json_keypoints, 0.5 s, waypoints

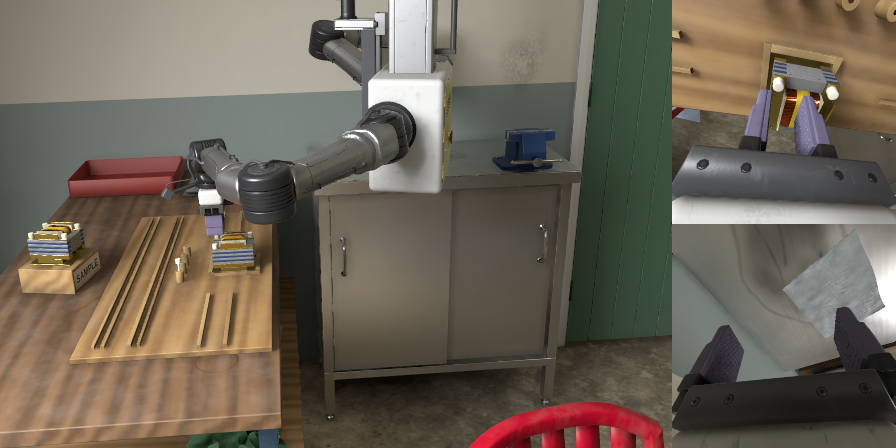R 48 -623 283, 0 0 -100, 0 100 0, 94. L 421 321 124, -1 -1 -100, 29 -96 1, 27. Base. Camera -195 1794 703, 20 -92 -35, -98 -21 -2
{"right": {"points": [48.1, -622.6, 402.7, 48.1, -679.6, 282.7, 48.1, -565.6, 282.7]}, "left": {"points": [422.0, 321.8, 243.8, 428.0, 298.4, 124.0, 414.4, 342.9, 123.7]}, "base": [0.0, 0.0, 0.000]}

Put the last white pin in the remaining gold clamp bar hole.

{"left": {"points": [475.9, 386.0, 227.9, 482.8, 364.0, 107.9, 469.3, 408.4, 108.0]}, "base": [0.1, 0.0, 0.000]}
